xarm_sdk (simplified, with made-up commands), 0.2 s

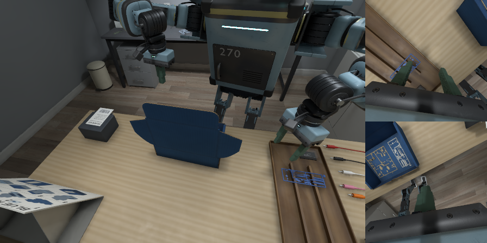R 378 -239 232, 0 0 -100, 0 -100 0, 0. L 434 252 129, 11 -12 -99, -70 -71 0, 63. Base. Camera 877 153 602, -61 -38 -70, -48 88 -7
right.set_servo_cartesian([377.8, -238.6, 232.1, -179.9, 0.0, -0.1])
right.set_gripper_position(0)
left.set_servo_cartesian([434.3, 252.0, 129.2, 179.9, -9.3, -44.5])
left.set_gripper_position(490)
base.move(0.0, 0.0, 0.0)

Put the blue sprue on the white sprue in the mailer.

right.set_servo_cartesian([377.8, -238.6, 231.8, -180.0, 0.0, -0.1])
right.set_gripper_position(3)
left.set_servo_cartesian([434.7, 299.7, 124.2, 179.7, -8.9, -57.4])
